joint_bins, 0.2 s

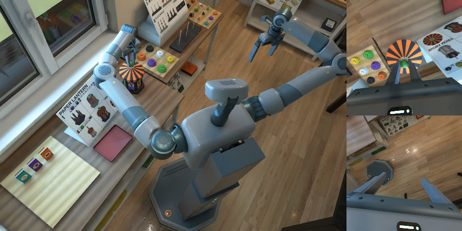R joints 13 112 12 120 -58 100 -148, 360 -484 475, 0 0 -100, 0 -100 0, 128. L joints 94 20 -97 65 -85 87 -120, 751 146 239, 0 0 -100, -28 96 0, 26. Torso joints 736. Base. Camera -291 456 1490, 42 -28 -87, -41 -91 9

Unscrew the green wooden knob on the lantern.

128 128 128 128 128 128 128 255 129 128 127 128 129 127 198 1 128 128 128 128
